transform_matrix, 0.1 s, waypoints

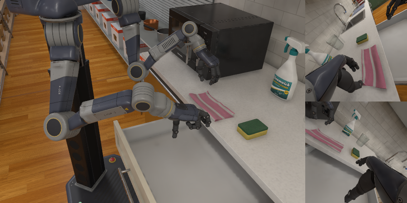R 515 -165 214, 22 17 -96, 76 58 28, 96, tips 15 -13 123, 24 106 124, 7 106 125, -10 40 66, -22 39 59. L 492 180 226, 6 -5 -100, -94 34 -7, 35, tips 15 -22 125, 24 -72 125, 6 -72 125, -10 -40 66, -21 -39 59. Camera 664 -847 783, -33 77 -55, 92 39 0
right matrix: -0.605 0.764 0.222 0.515 0.796 0.581 0.170 -0.165 0.001 0.280 -0.960 0.214; gripper: 0.096; thumb: 0.015 -0.013 0.123; index: 0.024 0.106 0.124; middle: 0.007 0.106 0.125; ring: -0.010 0.040 0.066; little: -0.022 0.039 0.059
left matrix: -0.346 -0.936 0.057 0.492 -0.938 0.344 -0.048 0.180 0.025 -0.070 -0.997 0.226; gripper: 0.035; thumb: 0.015 -0.022 0.125; index: 0.024 -0.072 0.125; middle: 0.006 -0.072 0.125; ring: -0.010 -0.040 0.066; little: -0.021 -0.039 0.059

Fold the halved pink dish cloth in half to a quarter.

right matrix: -0.605 0.765 0.221 0.515 0.796 0.581 0.170 -0.165 0.002 0.279 -0.960 0.214; thumb: 0.015 -0.012 0.123; index: 0.024 0.106 0.125; middle: 0.006 0.106 0.125; little: -0.021 0.039 0.059
left matrix: -0.487 -0.873 0.025 0.485 -0.874 0.486 -0.030 0.173 0.014 -0.036 -0.999 0.230; thumb: 0.015 -0.022 0.124; ring: -0.010 -0.040 0.065
